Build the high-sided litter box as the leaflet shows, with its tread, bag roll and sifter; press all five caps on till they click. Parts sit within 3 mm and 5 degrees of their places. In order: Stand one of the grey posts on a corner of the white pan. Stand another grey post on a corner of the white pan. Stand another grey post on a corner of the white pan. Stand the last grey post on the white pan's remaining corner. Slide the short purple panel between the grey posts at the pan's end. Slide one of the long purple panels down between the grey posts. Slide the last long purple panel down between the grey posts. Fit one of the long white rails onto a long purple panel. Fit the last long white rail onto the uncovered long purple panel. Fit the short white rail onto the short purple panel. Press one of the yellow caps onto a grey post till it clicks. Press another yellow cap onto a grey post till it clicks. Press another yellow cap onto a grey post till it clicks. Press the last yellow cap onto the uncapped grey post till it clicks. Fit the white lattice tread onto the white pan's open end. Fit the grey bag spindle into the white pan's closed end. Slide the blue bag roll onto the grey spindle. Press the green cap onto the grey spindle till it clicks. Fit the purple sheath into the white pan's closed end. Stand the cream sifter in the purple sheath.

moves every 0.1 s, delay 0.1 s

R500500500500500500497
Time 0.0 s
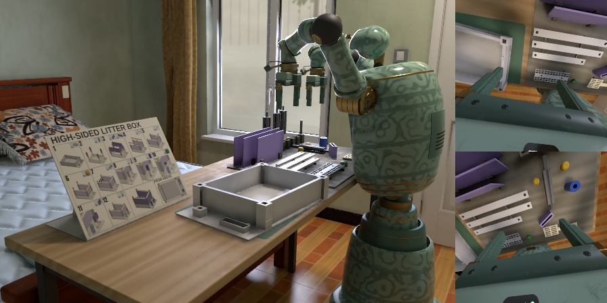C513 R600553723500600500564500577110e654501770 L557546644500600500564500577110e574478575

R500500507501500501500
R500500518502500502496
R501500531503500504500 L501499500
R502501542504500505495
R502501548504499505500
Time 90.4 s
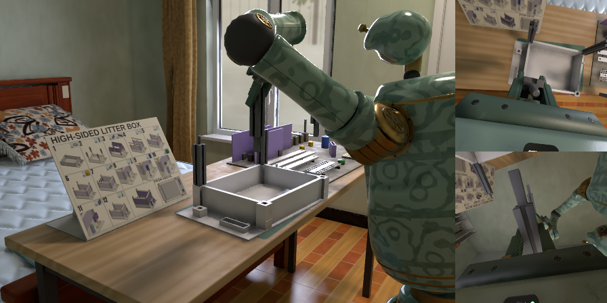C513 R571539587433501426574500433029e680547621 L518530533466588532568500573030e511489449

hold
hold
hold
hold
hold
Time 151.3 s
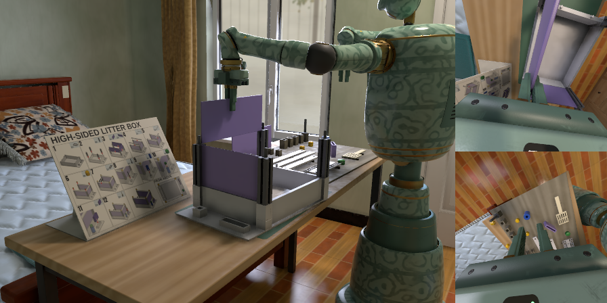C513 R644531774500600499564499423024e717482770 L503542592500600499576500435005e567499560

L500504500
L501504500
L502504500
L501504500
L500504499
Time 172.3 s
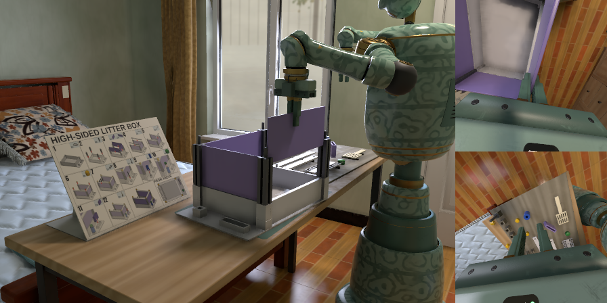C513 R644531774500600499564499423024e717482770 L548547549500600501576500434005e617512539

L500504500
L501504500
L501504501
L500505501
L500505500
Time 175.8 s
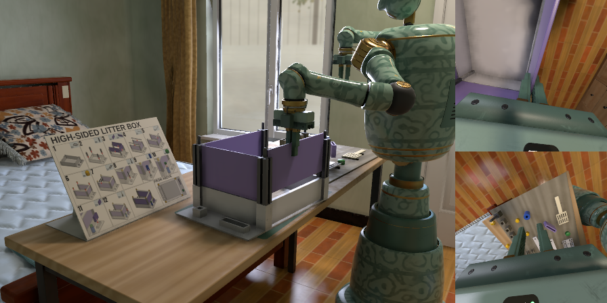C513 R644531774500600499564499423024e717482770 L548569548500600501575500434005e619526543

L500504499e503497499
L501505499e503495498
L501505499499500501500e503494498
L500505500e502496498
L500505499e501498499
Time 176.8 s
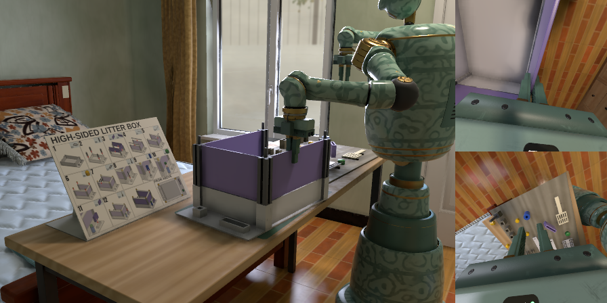C513 R645531774500600499564499423024e717482770 L548574549500600501575501434005e620523542

hold
hold
hold
R500499500
L500500499500500500519
hold
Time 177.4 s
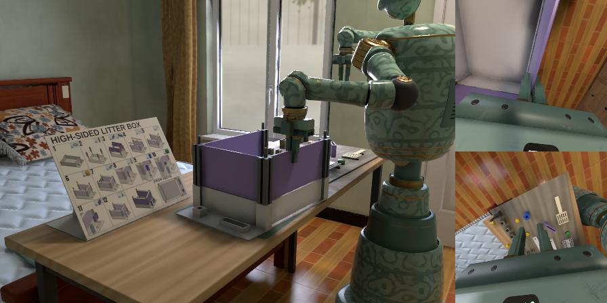C513 R644531774500600499564499423024e717482770 L548574549500600500575500434005e620523541

hold
hold
L500487501
L499473501
L498461501e496473493
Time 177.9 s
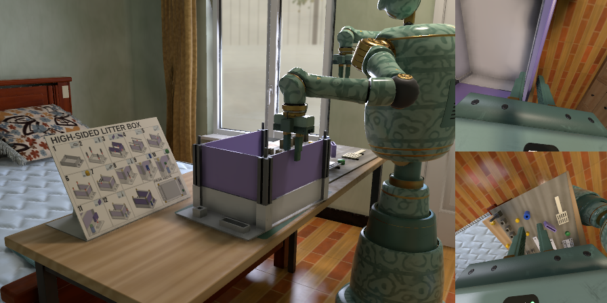C513 R644531774500600499564499423024e717482770 L548570548500600500576500434024e620521541

L498454503e496470493
L501457507e498468495
L503465514e499472496
L503477527e496479498
L503488539e493485499
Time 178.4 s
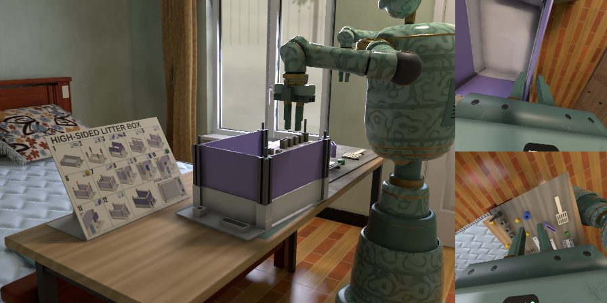C513 R644531774500600499564499423024e717481770 L548549553499600500576501434024e619505538

L505497546e491488500
L507501550e488490500
L507501549501499500500e484492501
L506500548e478491503
L505499549e471491505
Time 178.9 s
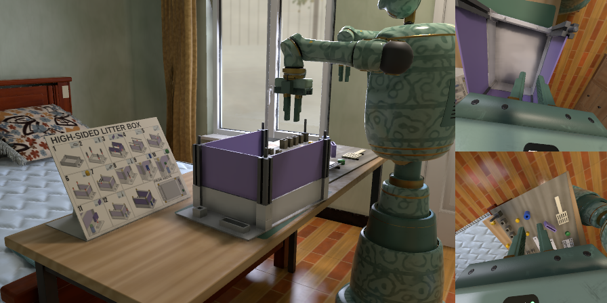C513 R644531774500600499564499423024e717481770 L551548579499600500576500435024e612499538

L505498551e466490507
L505499551e463491510
L505501549e460494514
L505502551500499500500e455497518
L505502552e451498524
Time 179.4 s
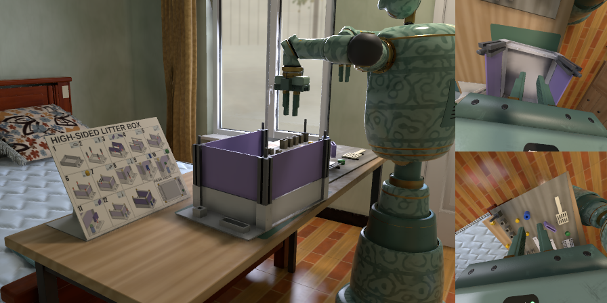C513 R644531774500600499564499423024e717482770 L554548606499600500576500435024e593494543

L504500552e450501529
L503498551
L503501549
L502505549
L501511548
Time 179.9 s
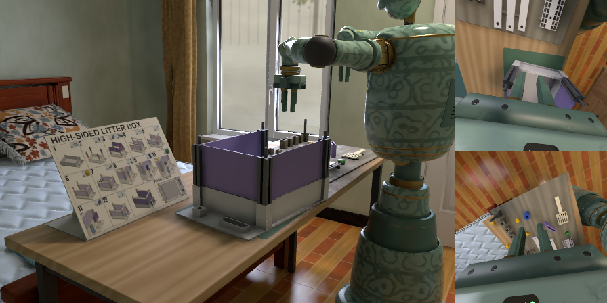C513 R644531774500600499564499423024e717482770 L556549634500600499577500436024e567494560

L500516546501499500500
L501519544
L502521544
L502520545e482512546
L502519546
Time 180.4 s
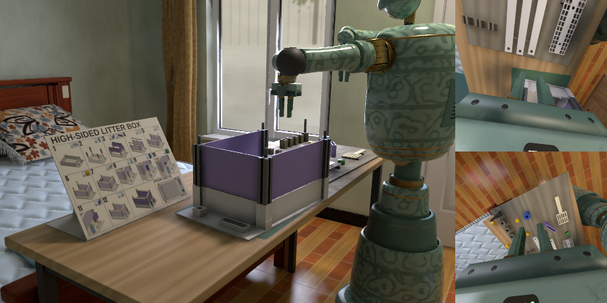C513 R644531774500600499564499423024e717482770 L557558660500600499577499437024e550503585

L502519547
L503521548
L502521548
L501522548
L502522544501499501500
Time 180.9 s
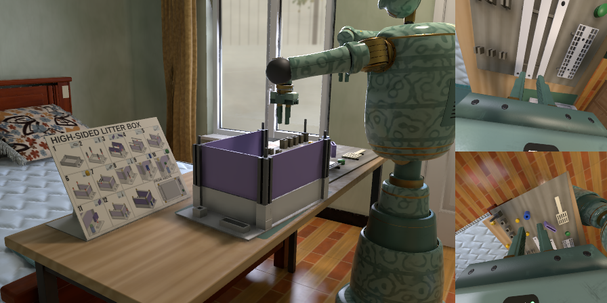C513 R644531774500600499564499423024e717481770 L559570686500600499577499437024e545511613

L503524539501499501507
L504530530
L506537522501500500506
L506538515
L505536510501501501503
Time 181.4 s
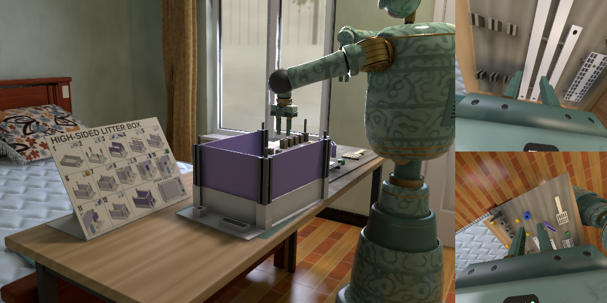C513 R644531774500600499564499423024e717481770 L563587704501600499578499437037e549521632

L504530506
L503522503
L501511500
L500503499
hold
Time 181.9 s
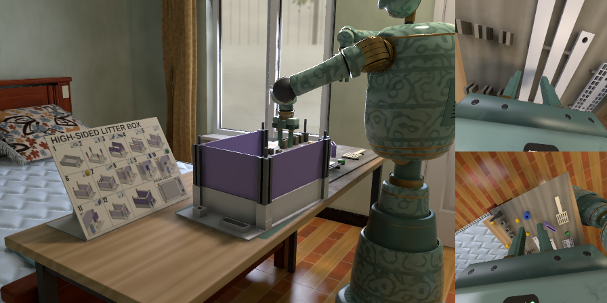C513 R644531774500600499564499423024e717481770 L565598707500600500578500437040e553529636

hold
L499509499
L499519499500499501500
L499522499
L500522498500500500503
L501521499
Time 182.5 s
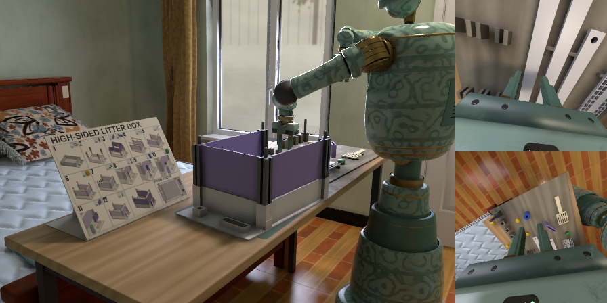C513 R644531774500600499564499423024e717481770 L564605706499600500578500438040e555532637

L500519498500500500495
L500512499
hold
hold
hold
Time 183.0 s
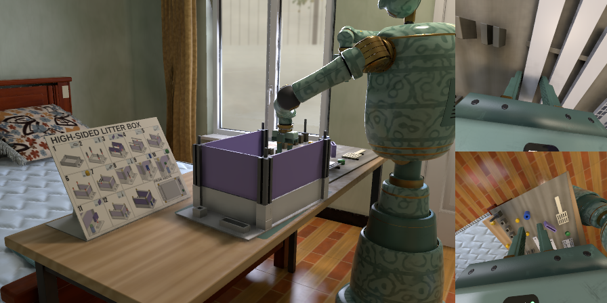C513 R644531774500600499564499423024e717481770 L564613706500600500578500437038e558536637

hold
hold
L500499499500500500462
hold
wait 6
L500488500
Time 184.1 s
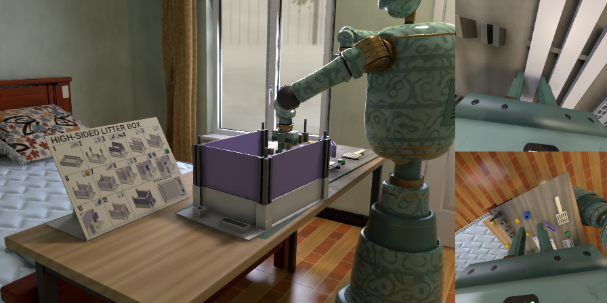C513 R644531774500600499564499423024e717481770 L564613706500600500578500437029e557536637

L500476500
L501464500
L501456500
L501451499500500500500
L501450497
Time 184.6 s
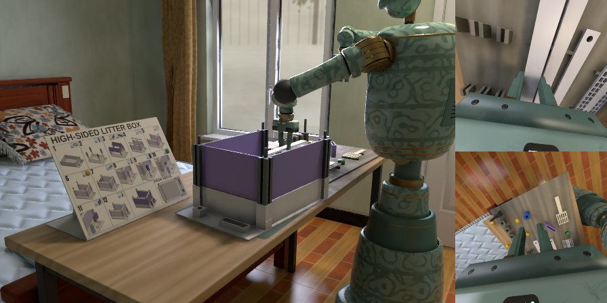C513 R644531774500600499564499423024e717481770 L564599706499600500578501437029e553529636

L500451496
L498451496
L498451496
L499452497
L498453495
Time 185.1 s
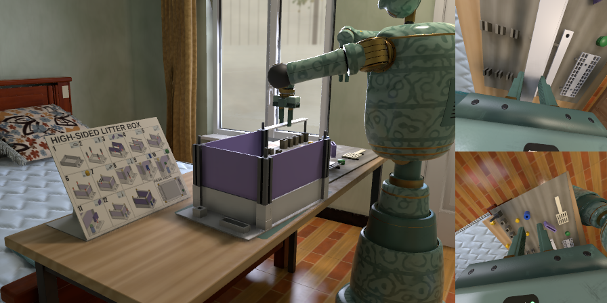C513 R644531774500600499564499423024e717481770 L564572704499600501578501437029e548515633

L497455491
L491464481
L483475472
L477483465
L475487461
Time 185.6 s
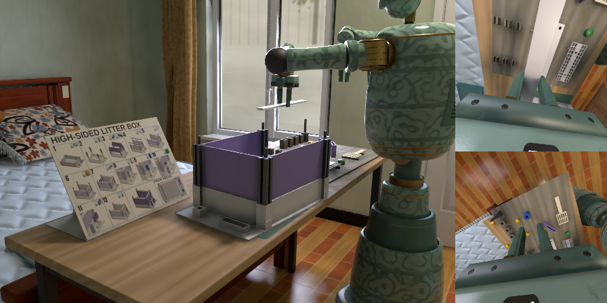C513 R644531774500600499564499423024e717481770 L560551696499600501578501437029e544502625

L474488460
L473489460
L473491461
L473493460
L473493459499501500500
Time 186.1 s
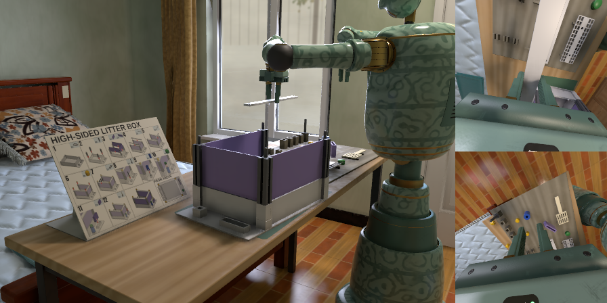C513 R644531774500600499564499423024e717481770 L547545677499600501578501437029e545499603

L474492458
L476494457
L478497456
L479499454
L481501454
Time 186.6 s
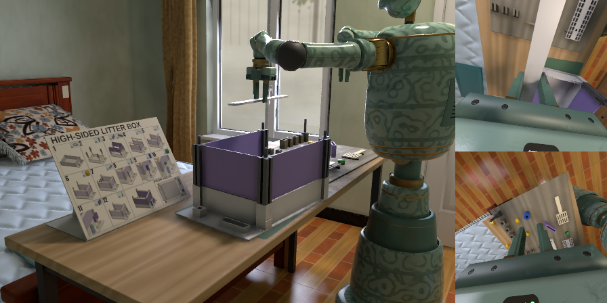C513 R644531774500600499564499423024e717481770 L531542652500600500577500436029e551497583

L481503454500501500500
L480504454
L480503453
L481501452e518500478
L482501452
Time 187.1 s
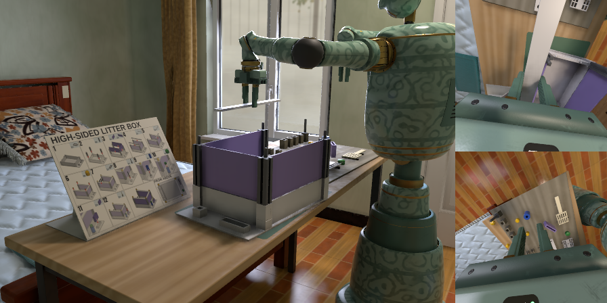C513 R644531774500600499564499423024e717481770 L520544627500600500576500435029e561495567

L482502454
L482505455500501501500
L483510458
L485516469
L488521480
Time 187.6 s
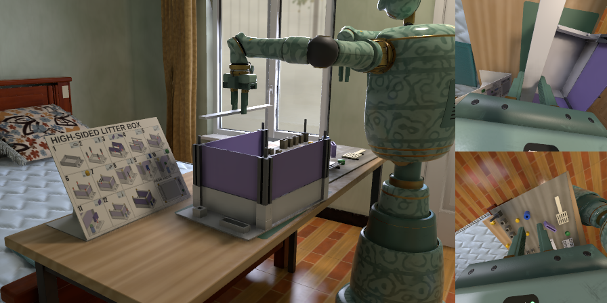C513 R644531774500600499564499423024e717482770 L509547601500600501576501435029e568495559

L493520489
L497516495
L499509498
hold
hold
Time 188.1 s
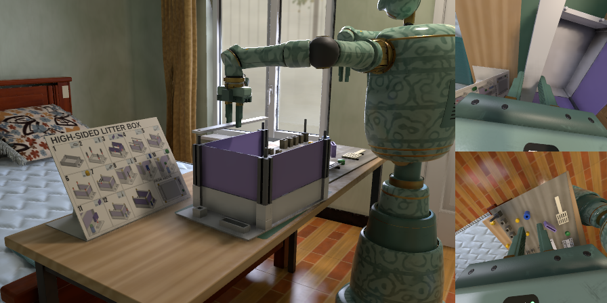C513 R644531774500600499564499423024e717482770 L505556595499600501576501435029e568495558

hold
hold
hold
L501499501
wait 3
L501501500499500500500
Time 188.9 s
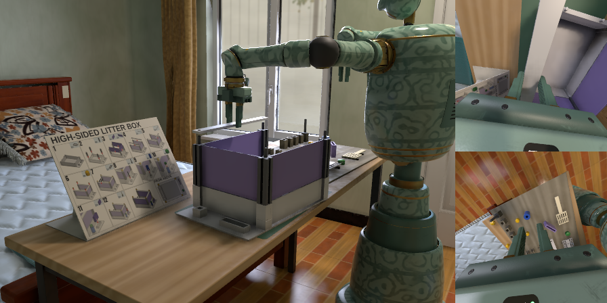C513 R644531774500600499564499423024e717482770 L506556595499600501576501435029e568495558

L501504500499500499500
L501505500
L501503499
Le501504498
hold
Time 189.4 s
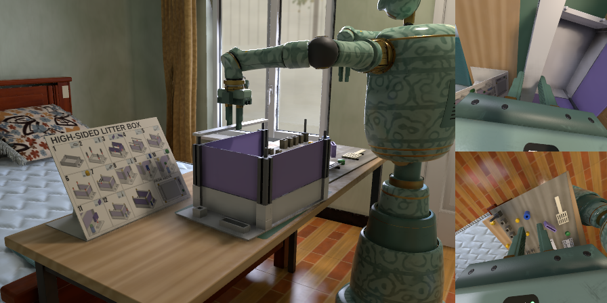C513 R644531774500600499564499423024e717482770 L506558595500600500576500435029e568495559

L500500500
L500503499
L500504500
L501504500
L501504499
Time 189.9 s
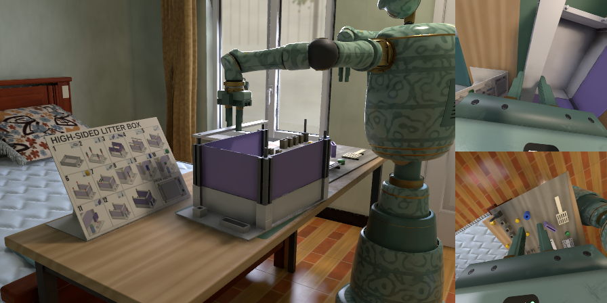C513 R644531774500600499564499423024e717482770 L506559595500600500576500435029e568497559

L500504499
L500504500
L500505500
L501506500
L501505500
